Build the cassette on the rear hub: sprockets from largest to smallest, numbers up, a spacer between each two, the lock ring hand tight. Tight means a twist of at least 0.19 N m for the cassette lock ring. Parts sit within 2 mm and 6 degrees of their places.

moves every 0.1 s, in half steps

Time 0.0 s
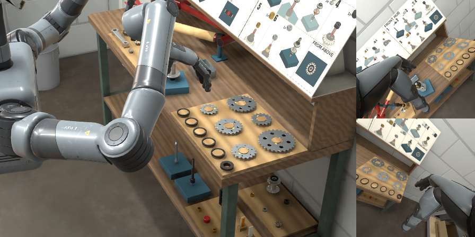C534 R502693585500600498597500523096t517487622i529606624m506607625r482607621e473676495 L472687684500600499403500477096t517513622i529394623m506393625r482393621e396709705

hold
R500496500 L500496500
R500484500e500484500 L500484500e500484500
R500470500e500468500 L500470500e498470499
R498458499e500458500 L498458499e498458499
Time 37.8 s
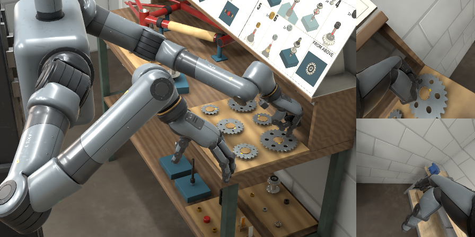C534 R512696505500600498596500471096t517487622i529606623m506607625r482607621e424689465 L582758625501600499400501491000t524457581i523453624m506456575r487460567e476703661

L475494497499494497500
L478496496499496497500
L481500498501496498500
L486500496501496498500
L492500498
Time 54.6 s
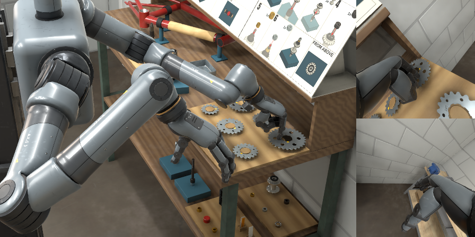C534 R512696505500600498596500471096t517487622i529606623m506607625r482607621e424689465 L571760625501600498401501487000t524456580i525432628m506456575r487459567e468709669

L509488504i499506499
L511486501i500506499
L512486497501500498500i499513498
L515488496502500496500i499514497
L515492496
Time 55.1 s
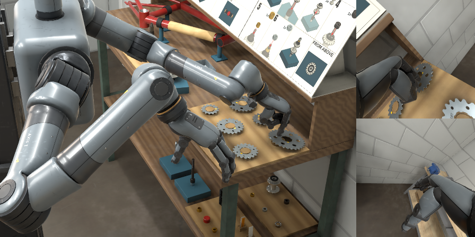C534 R512695505500600498596500471096t517487622i529606623m506607625r482607621e424689465 L574757625502600499401501487000t524456580i524447626m506456575r487459567e471707668

L511496496499500497500i499506498
L508498497499500497500
L505500498
L503500499501500498500
hold
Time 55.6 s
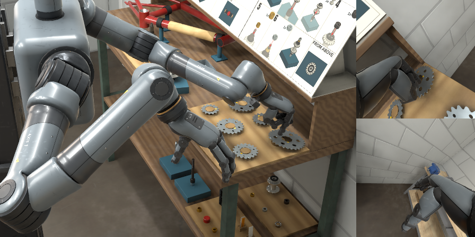C534 R512695505500600498596500471096t517487622i529606623m506607625r482607621e424689465 L576756624503600499401503487000t524456580i523453624m506456575r487459567e472706666

L500500500
hold
Li500499501
Lt499501511i501485504m500499506r500500502
Lt497515533i504457503m500487524r500497518
Lt494542541i507434491m500450539r498470543
Lt494570521i507435480m500428528r495434542
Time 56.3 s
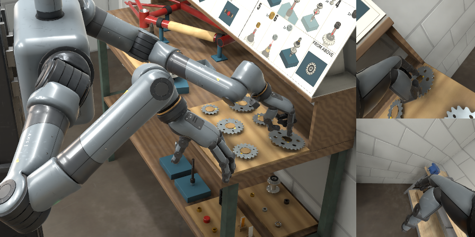C534 R512695505500600498596500471096t517487622i529606623m506607625r482607621e424689465 L576756624503600499401503487027t520470613i527412628m506441603r487455589e472706666

Lt497564497i505457479m500433507r493420518
Lt499540485i502485489m500462494r495444497
Lt500517487i501495494m500481492
Li500499497m500491496r499488493
hold
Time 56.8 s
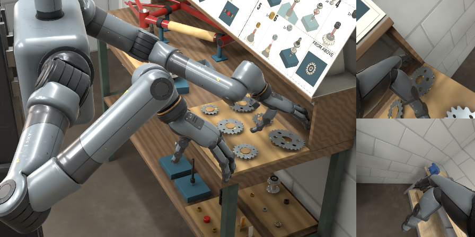C534 R512695505500600498596500471096t517487622i529606623m506607625r482607621e424689465 L576756624503600499401503487096t517536607i532371607m506370608r480374607e472706666

Lt500499500i500501501m500501501r500499501
Lt500494505i499507506m500507506r501508507
Lt500490509i499511510m500512510r501512510
Lt500488509i499511509m500512510r501512509
Lt500487507i499512508m500512508r501512508
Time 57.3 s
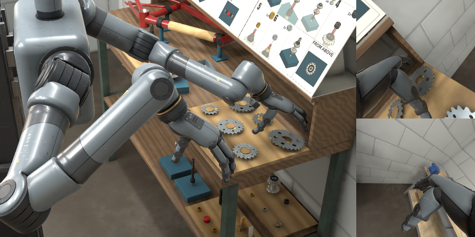C534 R512695505500600498596500471096t517487622i529606623m506607625r482607621e424689465 L576756624503600499401503487096t517527615i531380615m506380617r481382614e472706666

Lt500491504i499513508m500513507r501513507
Li499512507m500513506r501513504
Lt500497501i499512505m500512503r501512502
Lt500496502i499513502m500511501r501511500
Lt500494503i499509501m500512500r501506500
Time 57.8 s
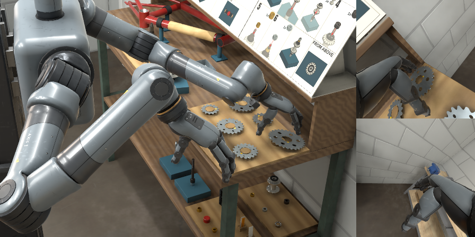C534 R512695505500600498596500471096t517487622i529606623m506607625r482607621e424689465 L576756624503600499401503487096t517517620i528400625m506399624r483401621e472706666

Lt500490504m500505500r500505500
Lt500489503i500504500m500505500r500504500
Lt500491501
Lt500494500i500503500
Lt500496500
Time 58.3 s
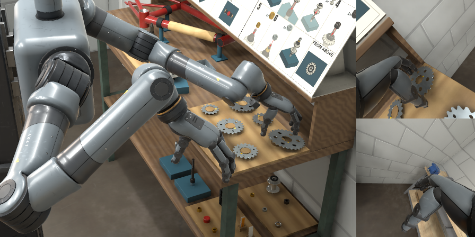C534 R512695505500600498596500471096t517487622i529606623m506607625r482607621e424689465 L576756624503600499401503487079t517503624i528407625m506407624r483407621e472706666

Lt500499500
Lt500492501i500505500m500503500
L504500502t500497500i500501500m500501500
L508502502t500493500i500503500m500502500
L514502502501500498500t499501499i500498500m500499500
L519502502i500498500
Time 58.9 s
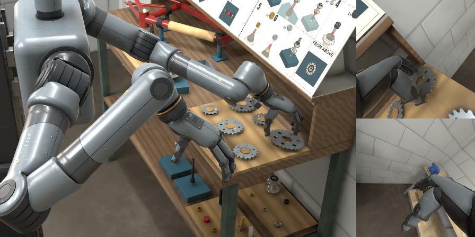C534 R512695505500600498596500471096t517487622i529606623m506607625r482607621e424689465 L578757625504600499401504487069t517495624i527411625m506409624r483407621e472706665

L524502500499500497500
L526504501m500499500
L527504504501500498500
L527504504501500498500
L524502505500500496500
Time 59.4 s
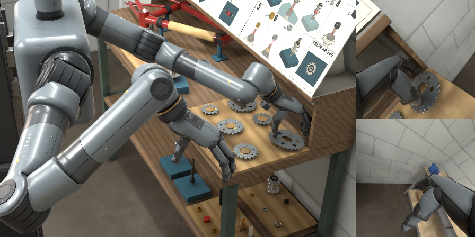C534 R512695505500600498596500471096t517487622i529606623m506607625r482607621e424689465 L584758625505600499401505487073t516498623i528409625m506408624r483407621e476703659

L521500503
L515502505
L513502502
L506502501
hold
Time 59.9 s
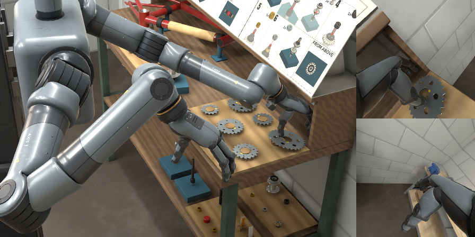C534 R512696505500600498596500471096t517487622i529606623m506607625r482607621e424689465 L589758626507600499401506487074t516498623i528409625m506408624r483407621e478701656

hold
hold
L500504500
L500506500
L500508500
L499508502
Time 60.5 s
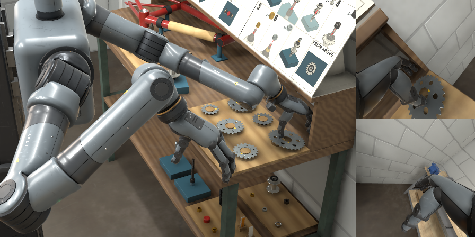C534 R512695505500600498596500471096t517487622i529606623m506607625r482607621e424689465 L589759626507600499401507487074t516498623i528409625m506408624r483407621e478702655

L499508502
L499508502
hold
L497506501t500500501
hold
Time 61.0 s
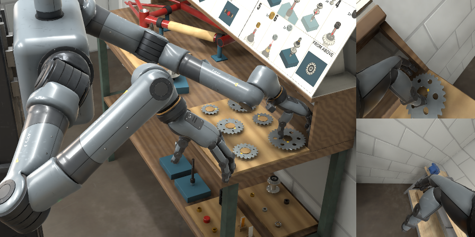C534 R512695505500600498596500471096t517487622i529606623m506607625r482607621e424689465 L589760626507600499401506487073t516498623i528409625m506408624r483407621e478702655

L495506502
L491508500t501501500
L489508499t501503500
L489508499e495506515
L492508498t500504499
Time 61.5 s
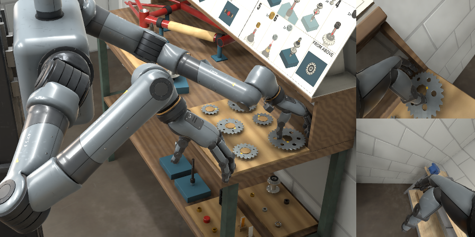C534 R512696505500600498596500471096t517487622i529606623m506607625r482607621e424689465 L587760625506600499401506487072t517497624i528409625m506408624r483407621e478703657

L492506498t500504499
L490506498
L489506499t500504499
L489506499
L489506499t500503500
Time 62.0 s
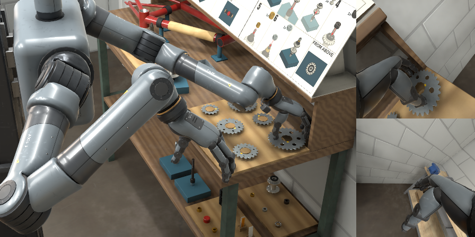C534 R512695505500600498596500471096t517487622i529606623m506607625r482607621e425689465 L585760625506600499401506487074t517499623i528409625m506408624r483407621e476704660

L492506498
L492506498
L490506498
L490506498t500501500
L491504500
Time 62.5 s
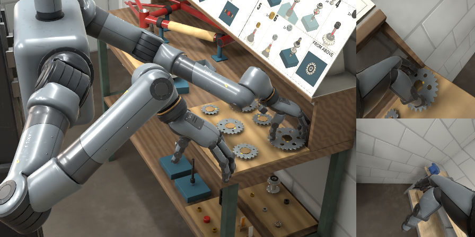C534 R512695505500600498596500471096t517487622i529606623m506607625r482607621e425689465 L583760624506600499401506487076t517500623i528409625m506408624r483407621e475705661

L491504500
Lt501500500
L496504500
Lt500499500
hold
